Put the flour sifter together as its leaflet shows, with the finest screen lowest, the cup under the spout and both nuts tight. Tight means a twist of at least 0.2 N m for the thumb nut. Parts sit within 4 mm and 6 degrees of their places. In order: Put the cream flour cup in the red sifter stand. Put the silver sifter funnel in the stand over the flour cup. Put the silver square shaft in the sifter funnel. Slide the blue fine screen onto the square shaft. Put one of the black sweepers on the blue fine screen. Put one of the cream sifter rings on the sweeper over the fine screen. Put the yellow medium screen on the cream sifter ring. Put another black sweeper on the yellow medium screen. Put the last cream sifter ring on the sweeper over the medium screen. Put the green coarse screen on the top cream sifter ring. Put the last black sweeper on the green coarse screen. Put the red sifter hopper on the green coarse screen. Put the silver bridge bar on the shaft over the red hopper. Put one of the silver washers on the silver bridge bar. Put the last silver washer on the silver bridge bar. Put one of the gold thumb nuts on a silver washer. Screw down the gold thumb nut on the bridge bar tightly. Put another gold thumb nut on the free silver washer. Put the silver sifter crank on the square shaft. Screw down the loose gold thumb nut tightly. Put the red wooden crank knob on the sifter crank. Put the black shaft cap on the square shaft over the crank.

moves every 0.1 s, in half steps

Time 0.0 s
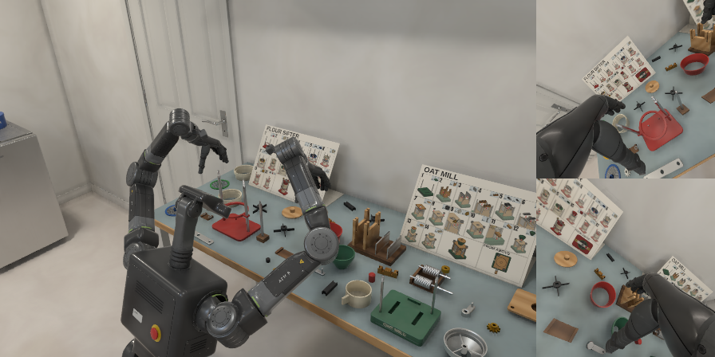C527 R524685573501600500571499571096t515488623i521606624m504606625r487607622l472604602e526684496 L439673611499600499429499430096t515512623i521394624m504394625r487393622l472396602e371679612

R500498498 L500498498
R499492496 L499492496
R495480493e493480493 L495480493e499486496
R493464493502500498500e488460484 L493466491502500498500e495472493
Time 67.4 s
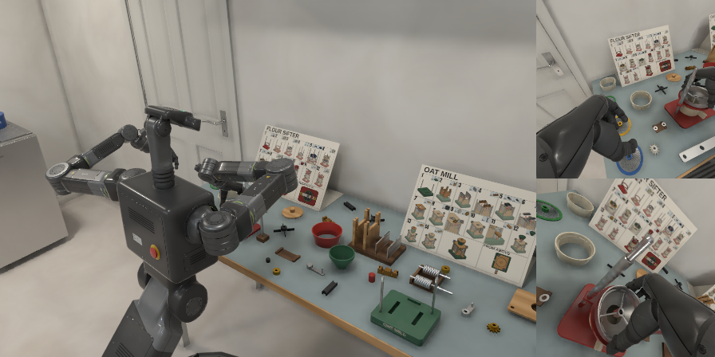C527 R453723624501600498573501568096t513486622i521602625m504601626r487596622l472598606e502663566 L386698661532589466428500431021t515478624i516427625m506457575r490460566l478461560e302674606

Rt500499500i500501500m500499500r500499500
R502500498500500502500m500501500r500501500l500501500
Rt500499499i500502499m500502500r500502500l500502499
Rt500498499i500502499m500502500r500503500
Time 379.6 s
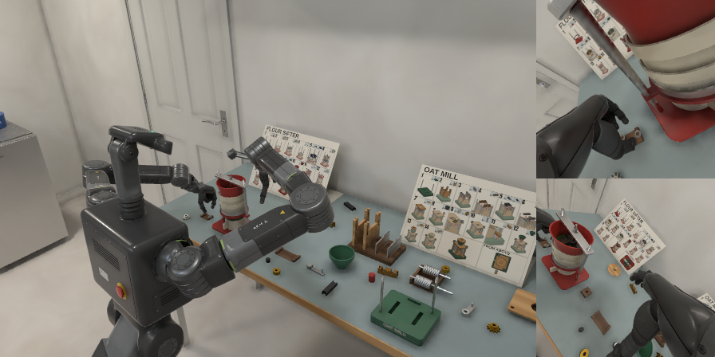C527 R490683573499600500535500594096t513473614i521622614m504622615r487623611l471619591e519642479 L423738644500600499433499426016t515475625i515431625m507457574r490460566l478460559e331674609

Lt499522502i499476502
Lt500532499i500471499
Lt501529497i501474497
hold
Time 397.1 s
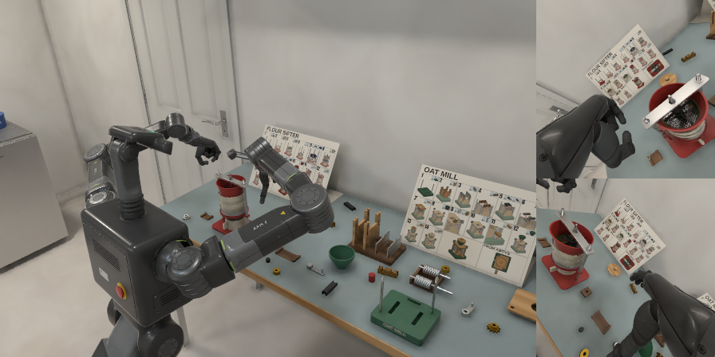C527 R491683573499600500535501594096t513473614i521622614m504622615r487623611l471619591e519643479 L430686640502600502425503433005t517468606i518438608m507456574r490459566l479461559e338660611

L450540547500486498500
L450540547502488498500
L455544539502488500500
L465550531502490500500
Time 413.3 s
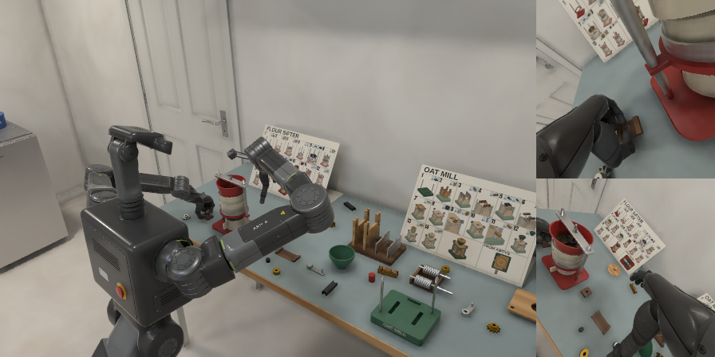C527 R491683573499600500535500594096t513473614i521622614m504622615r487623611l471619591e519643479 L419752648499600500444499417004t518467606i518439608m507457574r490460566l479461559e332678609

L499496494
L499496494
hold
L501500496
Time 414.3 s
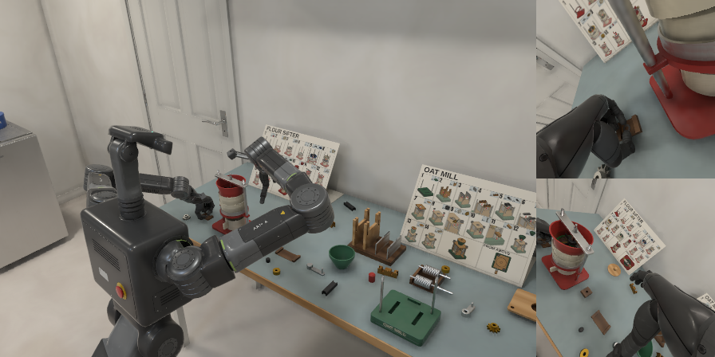C527 R491683573499600500535500594096t513473614i521622614m504622615r487623611l471619591e519643479 L418752648499600500444500417002t518466607i518441608m507457574r490460566l479461559e332678609

hold
Lt500500499i500501499
Lt500497497i500504497m500500498r500500498l500499498
Lm500500497r500500497l501500497
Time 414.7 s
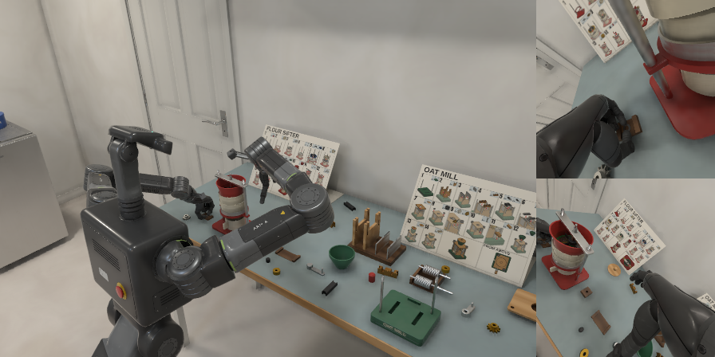C527 R491683573499600500535500594096t513473614i521622614m504622615r487623611l471619591e519643479 L418752648499600500444500417002t517466606i518441608m507457573r490460565l479461558e332678609

Lm500500497
Li501504499m500500497r500500497l501500498
L499496496m500500497r500500497l500500498
L499492496m500500497l500500498
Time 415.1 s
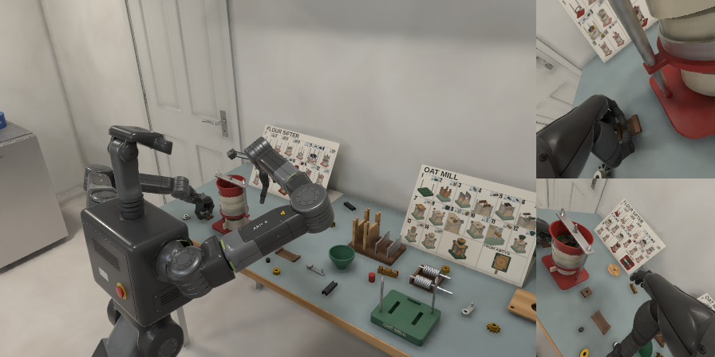C527 R490683573499600500535500594096t513473614i521622614m504622615r487623611l471619591e519643479 L418752648499600500444499417002t517466606i519441608m507456569r490460561l479461555e332678609

L501488496m500500497r500500497l500500498
L502484498
L500480498m500500497r500499498l500499498
L500478498
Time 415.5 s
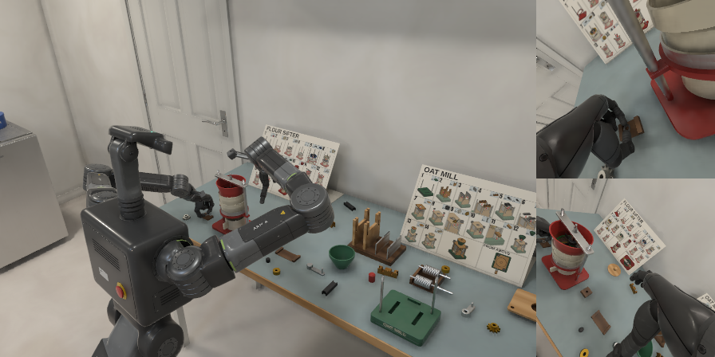C527 R491683573499600500535500594096t513473614i521622614m504622615r487623611l471619591e519643479 L418749648499600500444499417002t517466606i519441608m507456566r490459559l479460553e331677609

L500478498
L500480498m500499499r500499499l500499499
hold
hold
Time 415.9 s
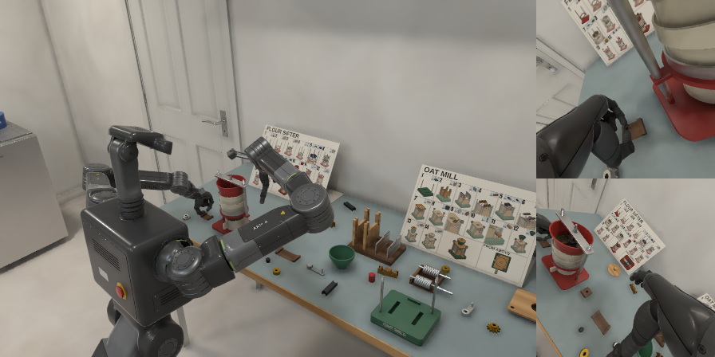C527 R491683573499600500535500594096t513473614i521622614m504622615r487623611l471619591e519643479 L418746648499600500444499417003t517466606i519441608m507456564r490458558l479459552e331676608

L498496498
hold
L500496498
hold
L500496498
L498490498
L498480498
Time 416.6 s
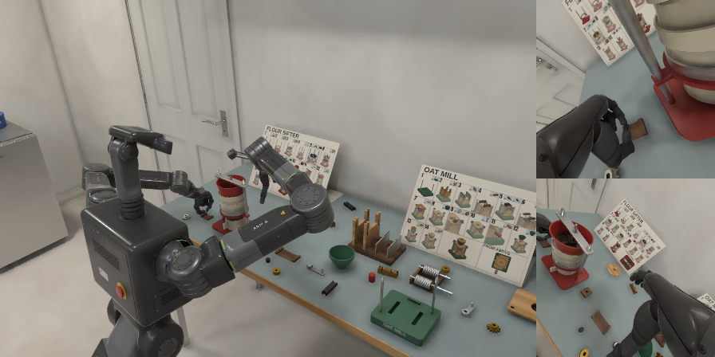C527 R491683573499600500535500594096t513473614i521622614m504622615r487623611l471619591e519643479 L418745648499600500444499417003t517466606i519441608m507455564r490458558l479459552e330676608

L499466496
L497454495e492482499
L497442493
L497436493
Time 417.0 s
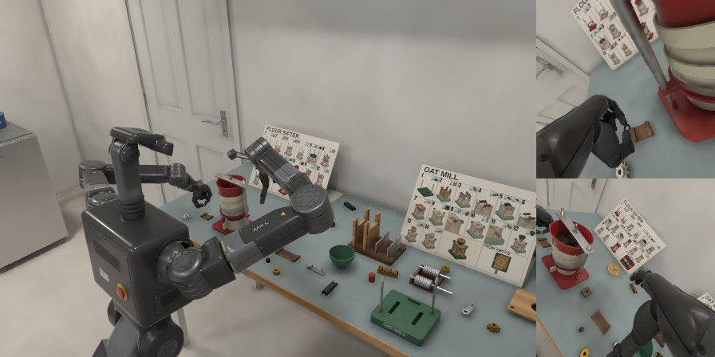C527 R491683573499600500535500594096t513473614i521622614m504622615r487623611l471619591e519644479 L418735647499600500444500417003t517466606i519441608m507455564r490458558l479459552e328673608

L497434493
L497436495500502500500
L499436494500504500500
L501434494500508500500
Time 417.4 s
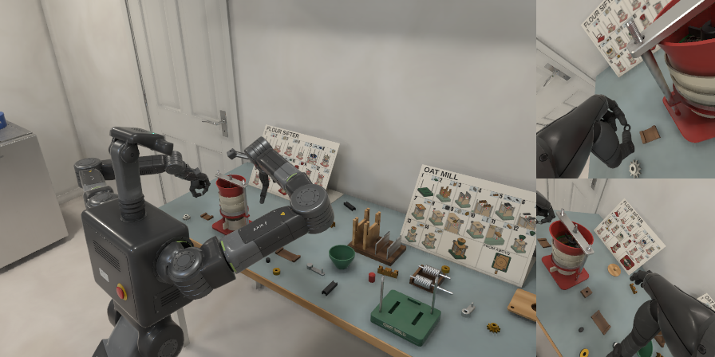C527 R490683573499600500535500594096t513473614i521622614m504622615r487623611l471619591e519643479 L417722646499600500443500418003t517466606i519441608m507455564r490458558l479459552e327671607

L503434492500510502500
L503434492500512500500
L505434493500512500500
L503438494498512500500
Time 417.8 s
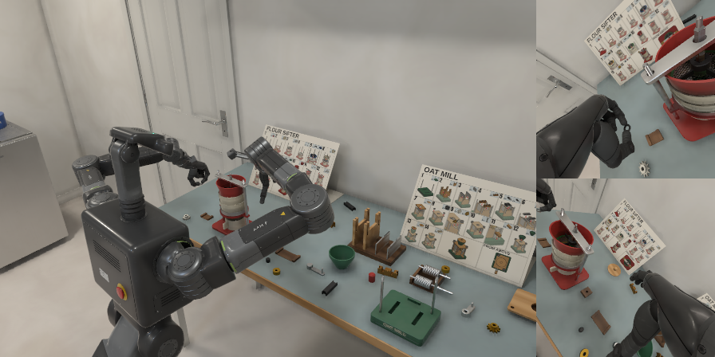C527 R490683573499600500535500594096t513473614i521622614m504622615r487623611l471619591e519644479 L418709646499600500436500423003t517466606i519441608m507455564r490458558l479459552e326669607

L505436495498512500500t501496499i500504497r500499500
L505436493500512500500e508482503
L509436491500516500500
L512438490502520500500
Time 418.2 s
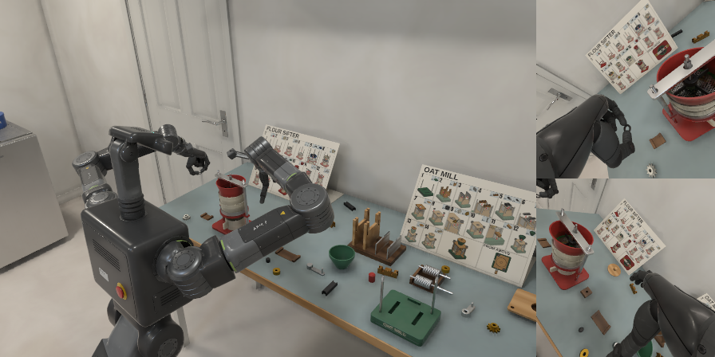C527 R490683573499600500535500594096t513473614i521622614m504622615r487623611l471619591e519643479 L419696645499600500428499431003t518467607i518442607m507455564r490458558l479459552e328665607

L518442487502524498500
L525444484503528496500
L531448481503530496500
L534456479503528496500
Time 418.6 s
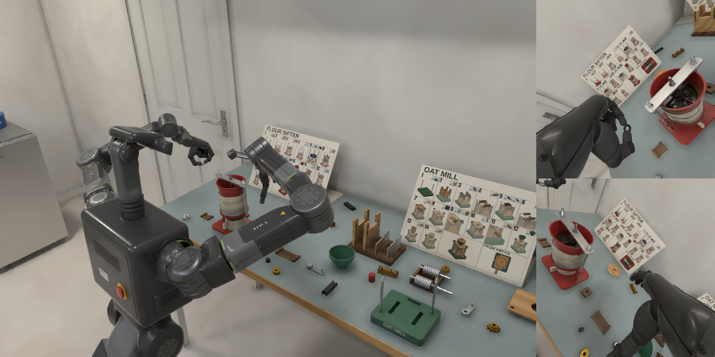C527 R491683573499600500535500594096t513473614i521622614m504622615r487623611l471619591e519643479 L425686642501600502416502446003t518467607i518442607m507455564r490457558l479459552e332663609

L542472476500524498500
L548488475500520498500
L551502474500516498500e531492511
L546508477503512496500
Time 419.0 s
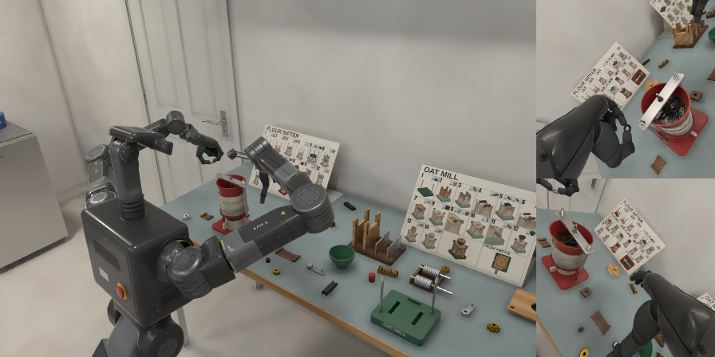C527 R491683573499600500535500594096t513473614i521622614m504622615r487623611l471619591e519643479 L435684638503600502409503458003t518467607i518442607m507455564r490457558l479459552e338661612

L533514481502508498500
L521520485500506500500
L509518491
L505510495500500498500t501495497i500503499
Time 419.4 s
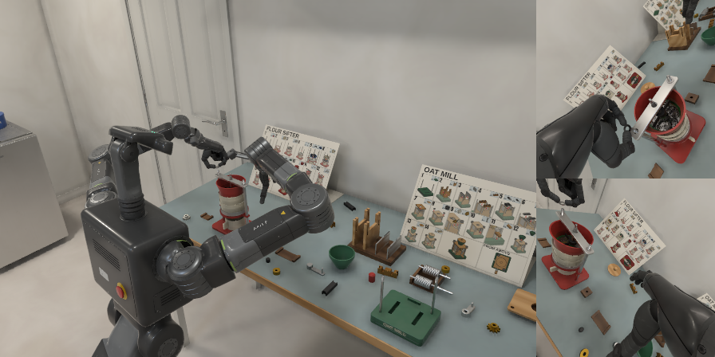C527 R490683573499600500535500594096t513473614i521622614m504622615r487623611l471619591e519643479 L439688636503600502408504462003t518467607i518442607m507455564r490457558l479459552e341662613

L501504496
hold
hold
hold
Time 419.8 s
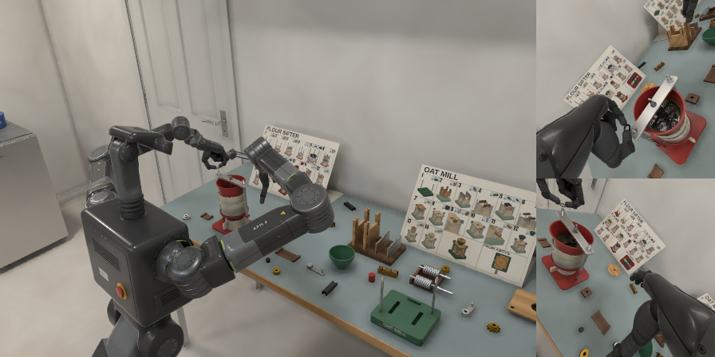C527 R490683573499600500535500594096t513473614i521622614m504622615r487623611l471619591e519643479 L439689636504600502408504461003t518466606i518441608m507455564r490457558l479459552e341662613

L500498498500500502500
L500500498499500504500
L503502496497500506500
L503502496497500508500
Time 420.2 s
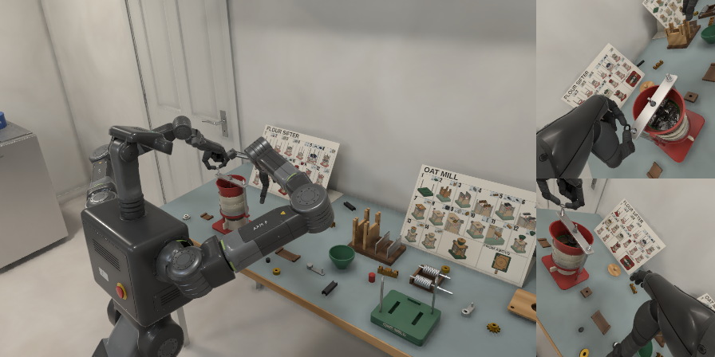C527 R490683573499600500535500594096t513473614i521622614m504622615r487623611l471619591e519643479 L439689636501600500408501461003t518466606i518441608m507455564r490457558l479459552e342662613

L501502496497500508500
L500502498497500506500
L500500498497500506500
L500500498
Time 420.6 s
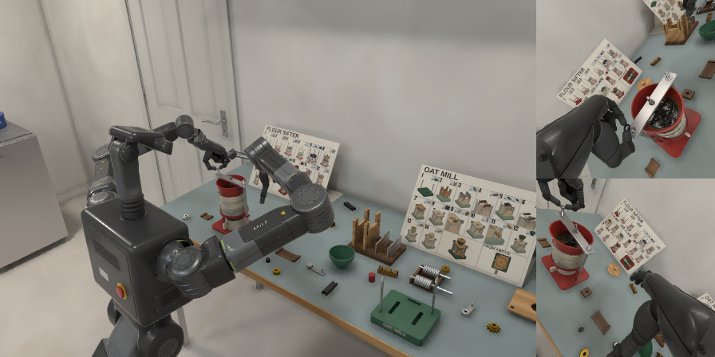C527 R490683573499600500535500594096t513473614i521622614m504622615r487623611l471619591e519643479 L439690636497600498408496461003t518466606i518441608m507455564r490457558l479459552e344662614

L501498496
hold
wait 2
L500498498
L501500496
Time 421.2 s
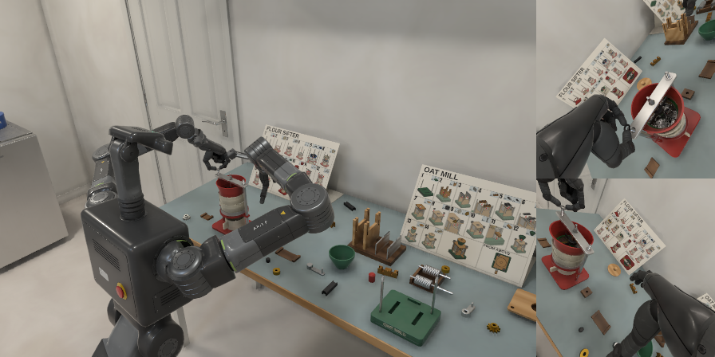C527 R490683573499600500535500594096t513473614i521622614m504622615r487623611l471619591e519643479 L439690636497600498408496461003t518466606i518441608m507455564r490457558l479459552e345662614

L501502496
L499504496
L498504498
L500506498
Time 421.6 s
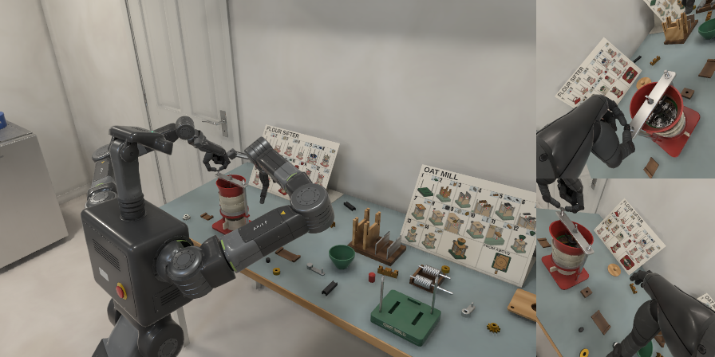C527 R490683573499600500535500594096t513473614i521622614m504622615r487623611l471619591e519643479 L439692636496600498408496461003t518466606i518441608m507455564r490457558l479459552e344662614

L500506498
L501506496
L499504496
L501504496
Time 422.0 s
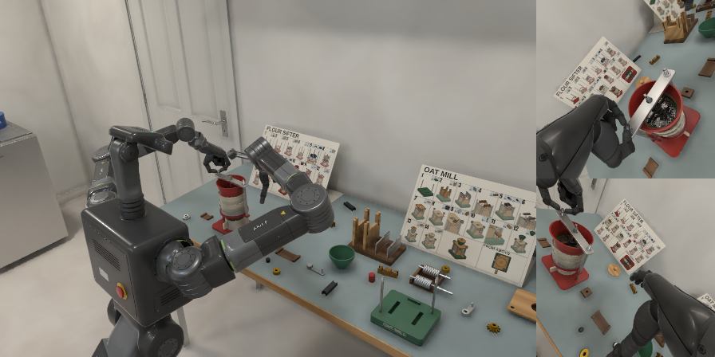C527 R491683573499600500535500594096t513473614i521622614m504622615r487623611l471619591e519643479 L439693635497600498408496461003t518466606i518441608m507455564r490457558l479459552e344663614

L500504498
L501504496
L501504496
L501502496
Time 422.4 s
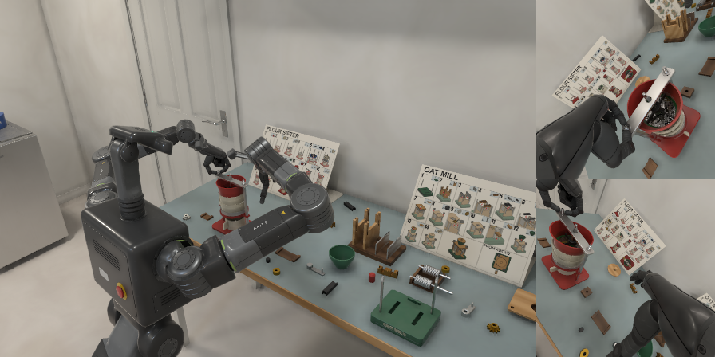C527 R490683573499600500535500594096t513473614i521622614m504622615r487623611l471619591e519643479 L439695635496600498408496461003t518466606i518441608m507455564r490457558l479459552e344663614

hold
hold
R508498487500502500500 Lt500497499i500503498
R518498475500504500500 Lt500499500i500501500
R531498458500506500500 Lt500501500i500499500
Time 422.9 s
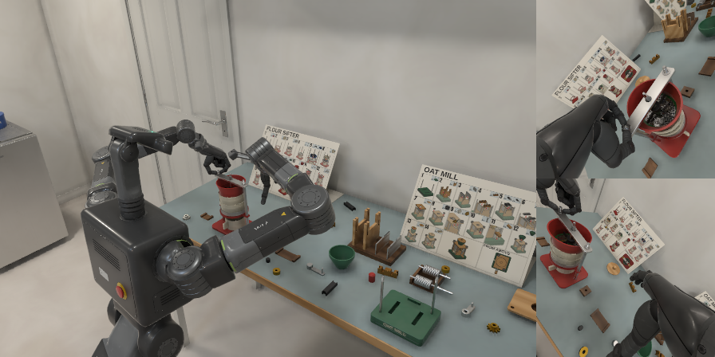C527 R492683571499600500536501593096t513473614i521622614m504622615r487623611l471619591e520643477 L439695636496600498408496461003t518466607i518441608m507455564r490457558l479459552e344663614

R543496446500510500500 Lt500502500i500498500
R551496433500512500500 L501492496t500503500i500497500
R556496426500512498500 L498488498t500503500i499495500m500501504r500501502l500501502
R559498422500512498500 L498482498m500500506r500502504l501502503
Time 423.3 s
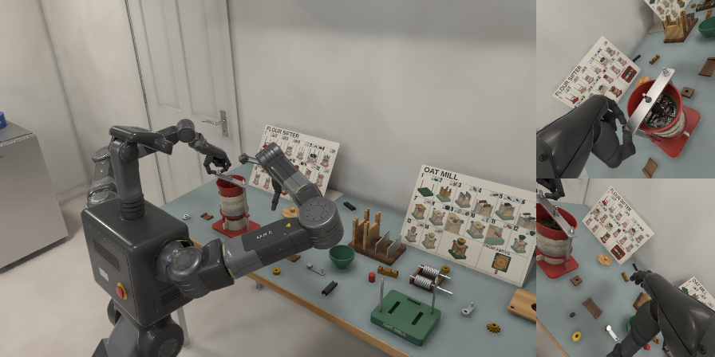C527 R503682559500600500543500590096t513473614i521622614m504622615r487623611l471619591e523646463 L439694635497600498408496461007t518469607i518438608m507456565r490458558l478459552e344663614

R561498421500514500500 L498476498m500500506r500501503l500501505
R563500423500514500500e499514419 L501470496m499500506
R563500425500512500500 L501466496r500500502l500500502e506484501
R561500425498514500500 L501468492502502500500m500500503l500500502
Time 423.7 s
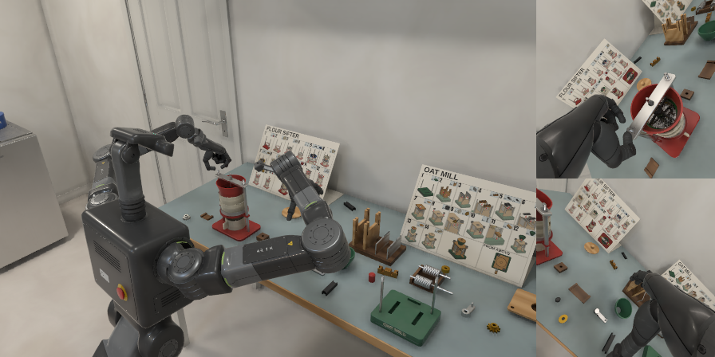C527 R516683543500600501551500586096t513473614i521622614m504622615r487623611l471619591e524649446 L439689635496600498408496461009t518470606i517435608m506456572r490459561l478460557e345662614

R561496425498514500500 L502464488502504498500r500500502
R559498424500514498500 L501474484500506498500m500500501r500500502l500500502
R561496423500514498500 L501474484501506496500
R559498422500512500500 L501478484r500500502
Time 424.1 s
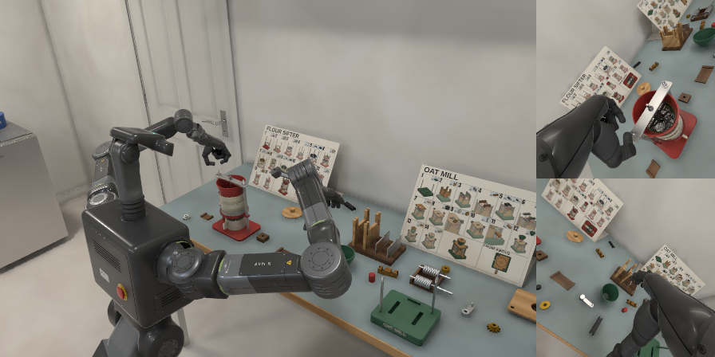C527 R529682528501600501560499580096t513473614i521622614m504622615r487623611l471619591e521654431 L440683633498600499406498465009t518470606i517435608m506456574r490459564l478461559e345659614

R561498423500512500500 L500480488502502498500
R559496424498514498500 L501486492r500501502
R554496430498512498500 L501490494500502500500
R546498440500510500500 L498494498500502500500
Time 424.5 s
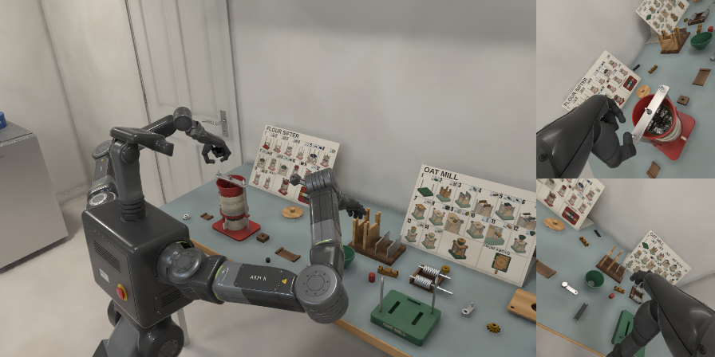C527 R542682512501600500567499574096t513473614i521622614m504622615r487623611l471619591e518659420 L440680631499600500406499466009t518470606i517435608m506456574r490460566l478461559e346658613

R538500453500508500500
R525498468500506500500
R513498480498504500500
R506498491
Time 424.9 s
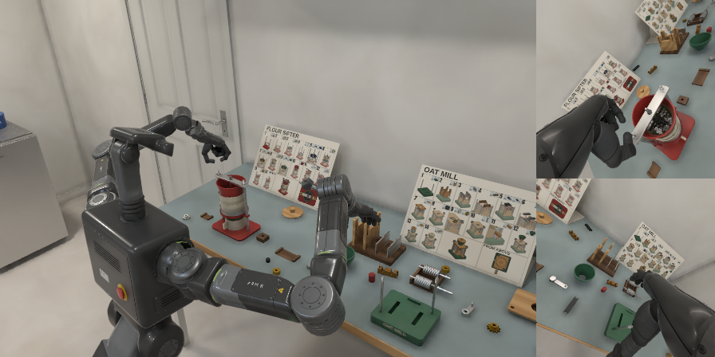C527 R548682505501600500570499571096t513473614i521622614m504622615r487623611l471619591e516661415 L440680631499600500406499466009t518470606i517435608m506456574r490460566l478461559e346658613

Re496494497
hold
hold
hold
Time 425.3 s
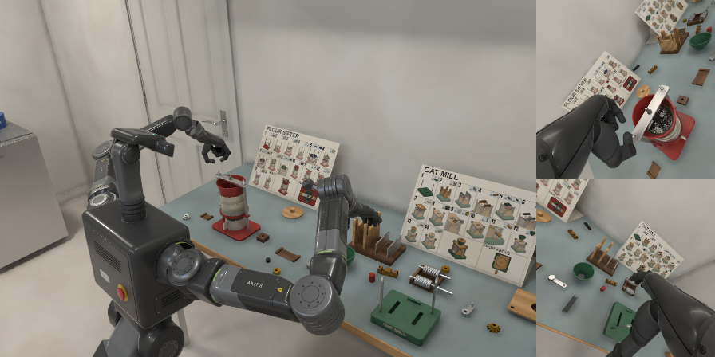C527 R549682505501600500570500571096t513473614i521622614m504622615r487623611l471619591e515660415 L440680631499600500406499466009t518470606i517435608m506456574r490460566l478461559e346659614

hold
hold
R497498504 L498500500
hold
hold
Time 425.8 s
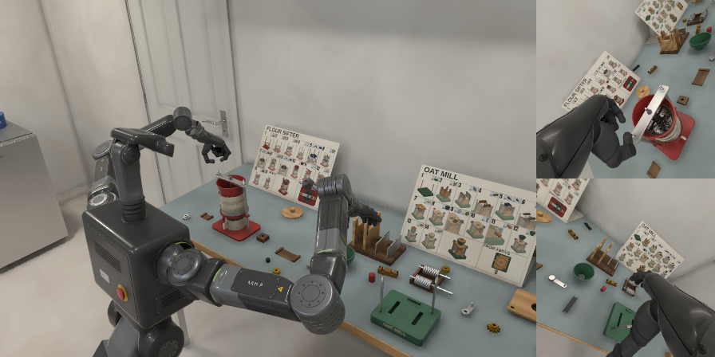C527 R549682505501600500570500571096t513473614i521622614m504622615r487623611l471619591e515660416 L440680631499600500406499466009t518470606i517435608m506456574r490460566l478461559e346659614

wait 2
Lt500503504i500496506m500500504
Lt500514514i500484515m499496521
Lt500526518i502470517m498475543
Lt499535513i505467510m500451545
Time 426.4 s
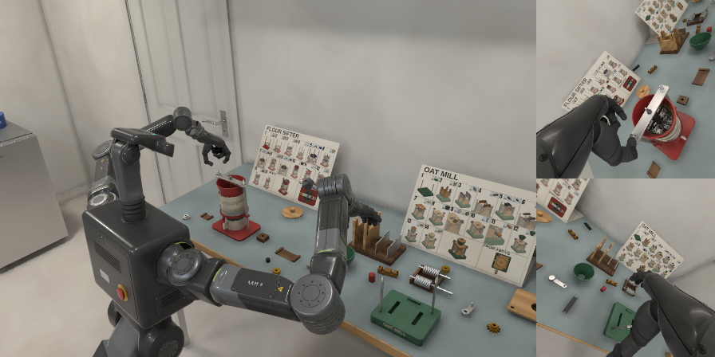C527 R549682505501600500570500571096t513473614i521622614m504622615r487623611l471619591e515660416 L440680631499600500406499466032t518483620i517419623m505453596r490460566l478461559e346659614

Lt499529503i506476501m501442529
Lt497517499m502463509
L498498500t498508498m501480500
hold
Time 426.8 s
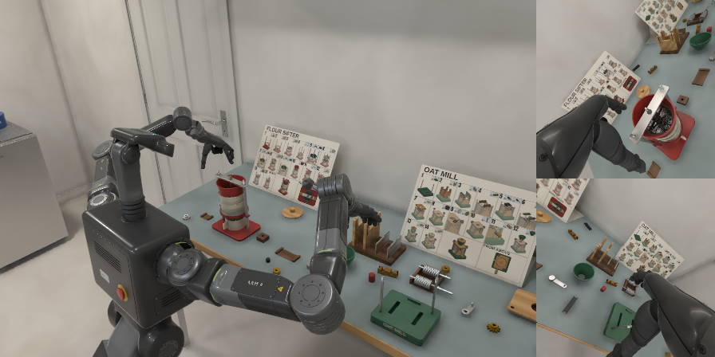C527 R549682505501600500570500571096t513473614i521622614m504622615r487623611l471619591e515660416 L440680631499600500406499466096t515511623i523399626m506398625r490460566l478461559e346659614

hold
hold
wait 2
L502498486500502500500t500493502i501499500m500503501
L506498473500504500500t500487502i501505500m500509501
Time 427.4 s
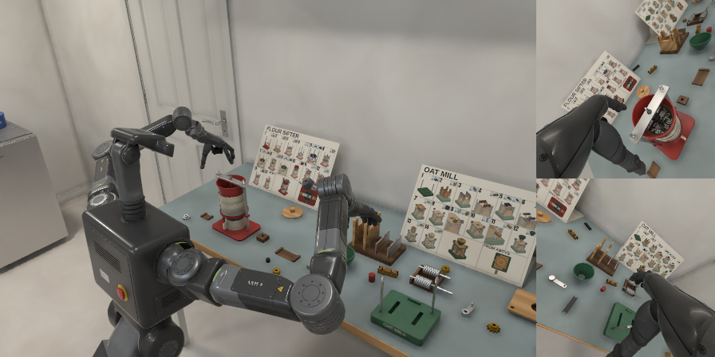C527 R549682505501600500570500571096t513473614i521622614m504622615r487623611l471619591e515660416 L440680630499600500406499467096t515512623i523399626m506394625r490460566l478461559e346659614

L513494456500506500500t500484501i501509499m500513500
L520492440500508500500t500488500i500509499m500511500e512488500
L524492425500510498500t500491499i500509499m500511499
L525494419500512500500t500489500i500511500m500512500
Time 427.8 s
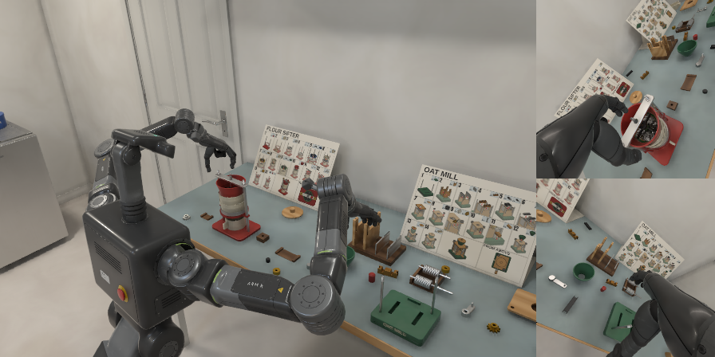C527 R549683505501600500570500571096t513473614i521622614m504622615r487623611l471619591e516661416 L445680619499600500404499472071t515495624i524409625m506408625r490460566l478461559e348657614

L528492413500512500500t500486500i500513500m500512500
L528494413500512500500i500513500m500512500
L530496414500512500500t500497500i500505500m500505500
L532502416498512500500t500498500i500504500m500505500
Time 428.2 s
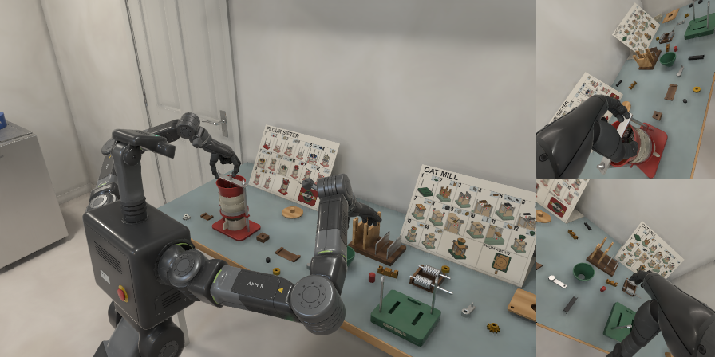C527 R549682505501600500570500571096t513473614i521622614m504622615r487623611l471619591e516661416 L451679601499600501402499481044t515482624i524424625m506422625r490460566l478461559e356654615

L535516420498512500500t500500499i500501500m500501500e546488501
L538528427500512500500t500495499i500503499m500503499r500499498l501500499
R496498499 L542536430500512498500t500501500i500499500m501500500r499500500l501500500
L543540432498512500500t500497500i500502500m500502500r500500499
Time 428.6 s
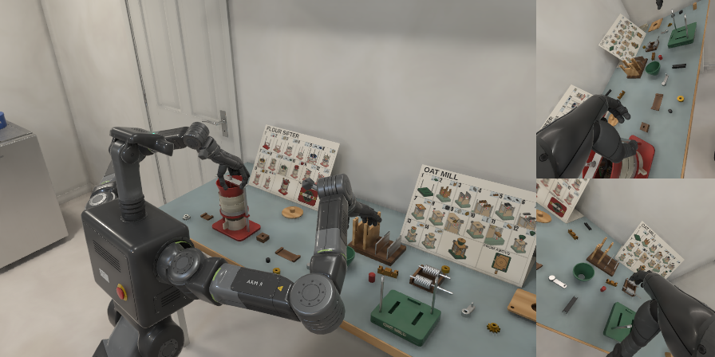C527 R548683505501600500570500571096t513473614i521622614m504622615r487623611l471619591e515660415 L460684585499600501401499489040t515480624i524426625m506425625r490460565l479461559e367653615

L545536434498512500500t500501501i500500501r500500501l500500501
L545538432500512500500t500497500i500501500
L543540432500512498500t500501500e564504490
L541542436500512498500
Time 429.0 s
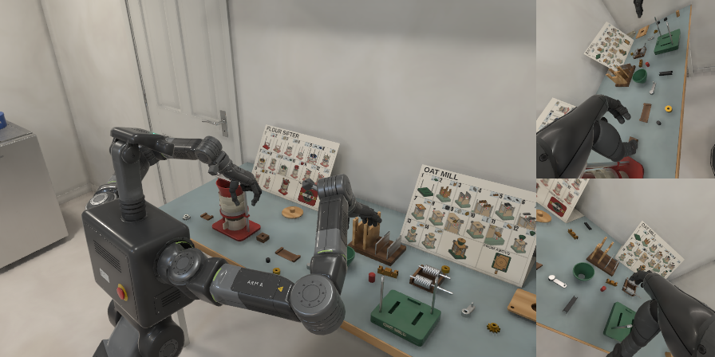C527 R549683505501600500570500571096t513473614i521622614m504622615r487623611l471619591e515660415 L470692571499600501400499498038t515479624i524426625m506426625r490460566l479461560e381654614

L539552445500510498500
L537562455500508500500
L536568463498506500500
L536572465498506498500
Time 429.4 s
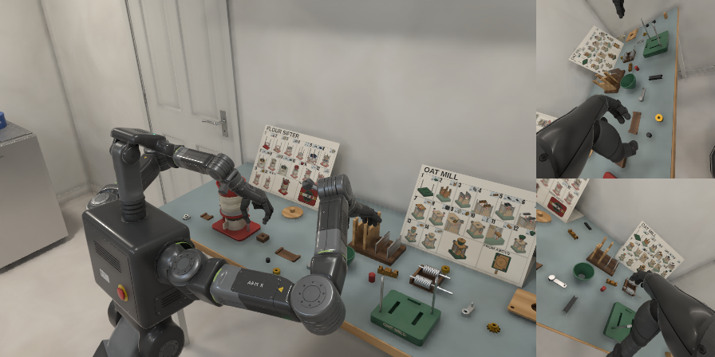C527 R549683505501600500570500571096t513473614i521622614m504622615r487623611l471619591e515660415 L479705561498600501400498504040t515481624i524426625m506426625r490460566l479461560e393660611

L536574467500504498500
L534572465500506498500e548536479
L534574465500506500500
L534576467500506498500
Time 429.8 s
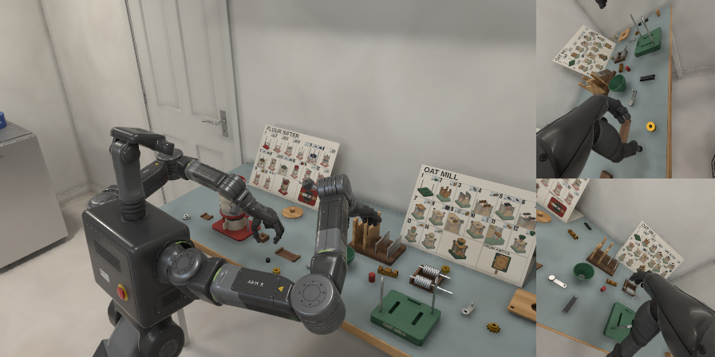C527 R549682505501600500570500571096t513473614i521622614m504622615r487623611l471619591e515660415 L487721554499600501400498508040t515481624i524426625m506426625r490460566l479461560e403668608

L524578474
L517576484
L507568493e512538488
L503554496
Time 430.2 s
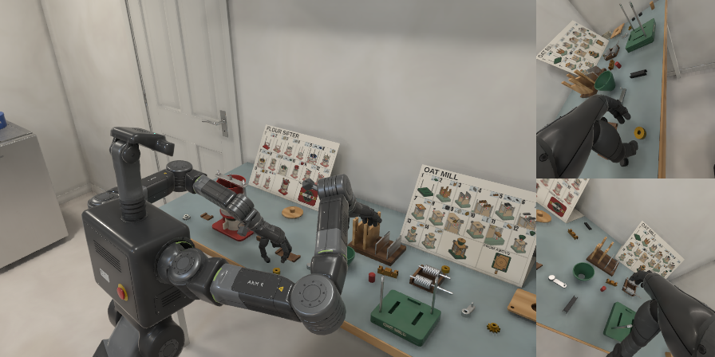C527 R549683505501600500570500571096t513473614i521622614m504622615r487623611l471619591e515659415 L492737550499600501400499510040t515481624i524426625m506426625r490460566l479461560e408678604

L500536498
L498522498
L498510500500500500500
hold
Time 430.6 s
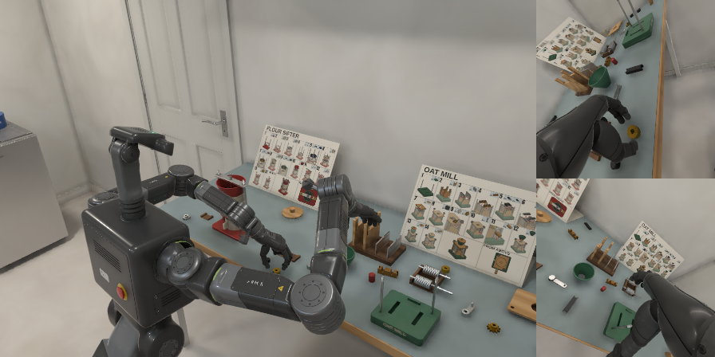C527 R549683505501600500570500571096t513473614i521622614m504622615r487623611l471619591e515659415 L492743550499600501400499510040t515481624i524426625m506426625r490460566l479461560e409681604

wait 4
L498496502
hold
hold
hold
L496498499
L496502499
L496506499
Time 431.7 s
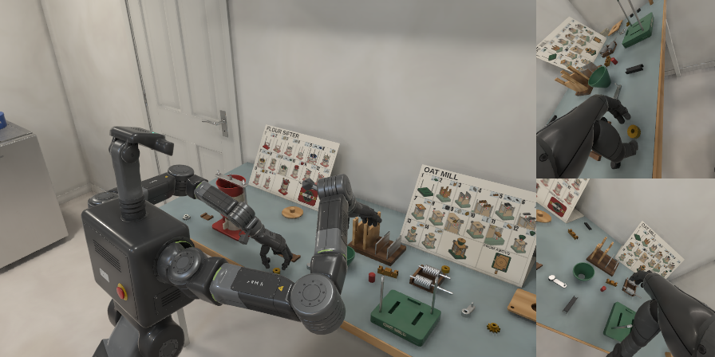C527 R549683505501600500570500571096t513473614i521622614m504622615r487623611l471619591e515659415 L492743550499600501400499510040t515481624i524426625m506426625r490460566l479461560e409681604

L496508499
L496508497
L498510498
L498508500
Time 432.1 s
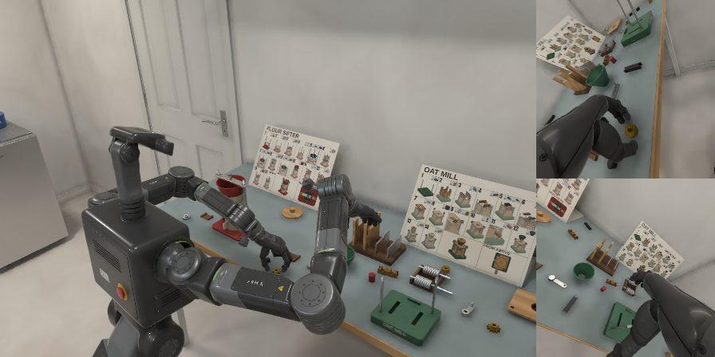C527 R549683505501600500570500571096t513473614i521622614m504622615r487623611l471619591e515659415 L492745550499600501400499510040t515481624i524426625m506426625r490460566l479461560e409683603

L496506499
L496504499
hold
hold
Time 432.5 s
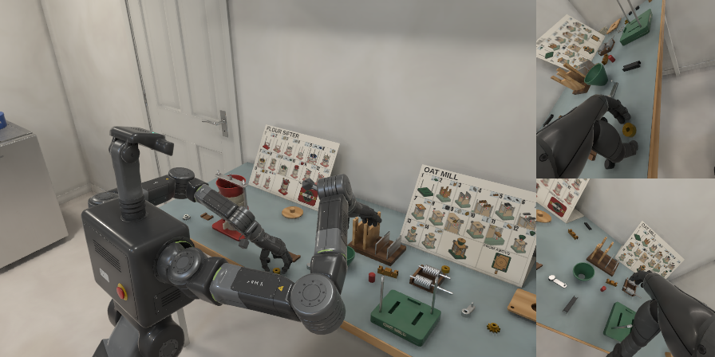C527 R549683505501600500570500571096t513473614i521622614m504622615r487623611l471619591e515659415 L492747550499600501400499510040t515481624i524426625m506426625r490460566l479461560e408684603

L498498500
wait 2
L498500502
L500500502
L500500502
L500500502
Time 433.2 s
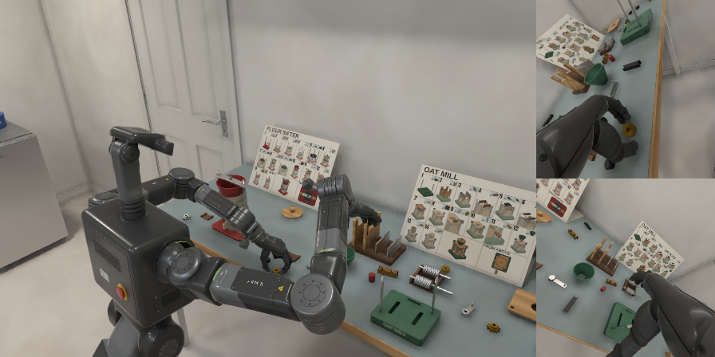C527 R549683505501600500570500571096t513473614i521622614m504622615r487623611l471619591e515659415 L492747550499600501400499510040t515481624i524426625m506426625r490460566l479461560e409684603

L498500502
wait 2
Lt500498500i500502500m500502500
Lt500495500i500504500m500504500
Lm500504500
